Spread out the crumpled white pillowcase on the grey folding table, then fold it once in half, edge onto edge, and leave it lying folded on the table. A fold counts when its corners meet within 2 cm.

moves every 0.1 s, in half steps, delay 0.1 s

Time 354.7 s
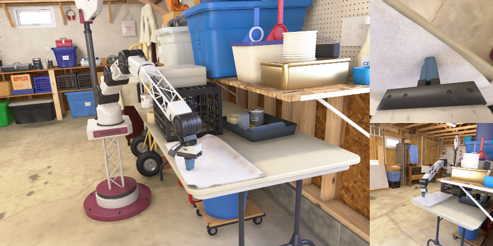C515 R497633537501600499415501553000e424524662

R498488501
R497470499
R498454492
R498452482499500496500
R497460457492502488500
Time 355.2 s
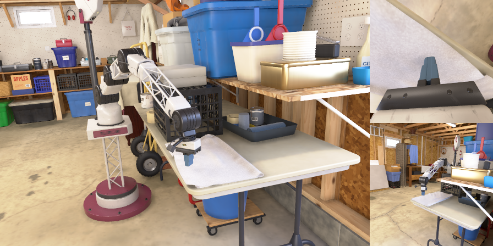C515 R496625535501600499415502553000e423521663

R495472437486502481500
R493480423483502478500
R493482418482502476500
R493484418482504476500
R493484425483504478500
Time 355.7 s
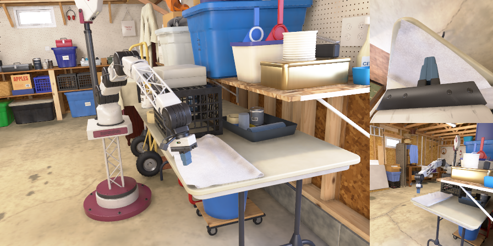C515 R495619515520597484419525553000e417527657

R495486439486502481500
R497492457489502487500
R497496476
hold
hold
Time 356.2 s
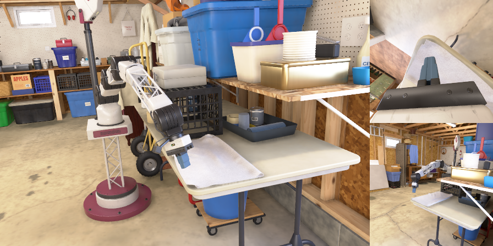C515 R494616505529593477423537552000e414531654

hold
R503504495496494501500
R503508491492488502500
R504512486489482504500
R505514482487476504500
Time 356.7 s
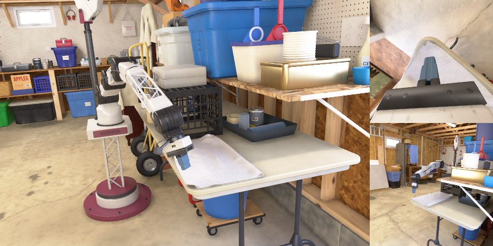C515 R494618503529592475418538543000e415533653

R505516477485474507500
R505516477483474507500
R505516477483474505500
R505516477485474505500
R506514479485474507500
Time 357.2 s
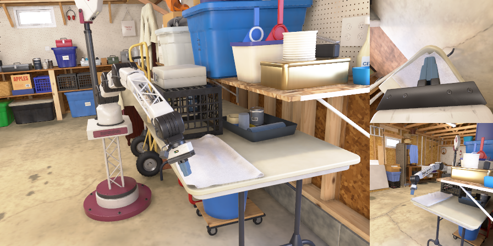C515 R496622497531590469409537516000e415542651

R505516484487476506500
R503518489490484503500
R501518491494490500500
R503520495
R501526497498500501500
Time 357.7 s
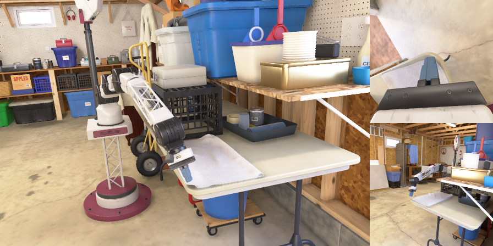C515 R497627494533588467406535501000e416548649

R502528499
R500526500500500500500
R500516500
hold
R507508502
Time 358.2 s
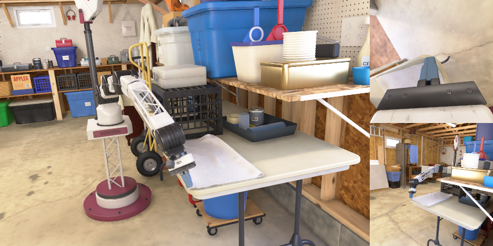C515 R497631494533588466406535501000e416550649

R513508502
R518508503
R518508503
R518508503
R518508503
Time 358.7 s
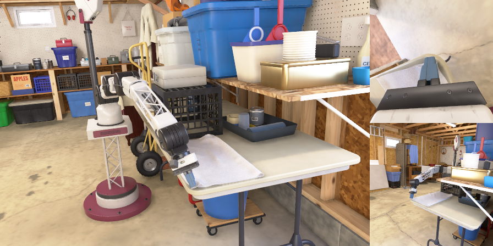C515 R501631495533588466406535501000e418552649

R516508503
R515508502
R509508501
R504504501
R500486500
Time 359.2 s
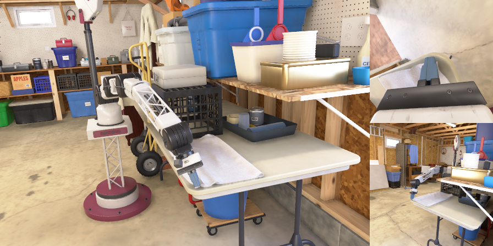C515 R504631495533588466406535501000e420554649

R501466502
R497452505502504499500
R493456511506508498500
R490470516508514498500
R492482515509518495500
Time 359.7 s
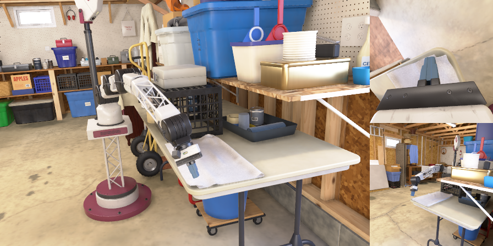C515 R502621497532589467407536507000e419545651

R493490517511518495500
R489492518513518496500
R489490518513520496500
R489496518511520496500
R491492518509518495500
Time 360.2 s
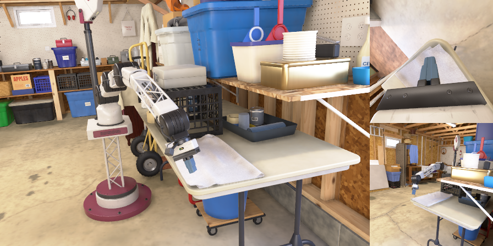C515 R500620501531591471411538526000e418539652

R492494515509514495500
R495500510506508498500
hold
R500500500
hold
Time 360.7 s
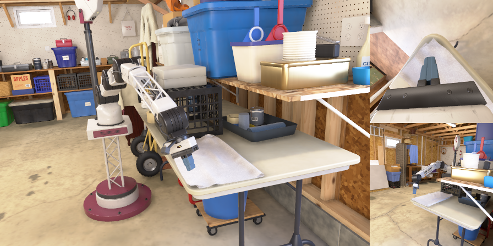C515 R499618504530591473415539535000e417535654

R499500498500498500500
R500504494496494501500
R498510488493488504500
R497514484491484505500
R498516482489482504500
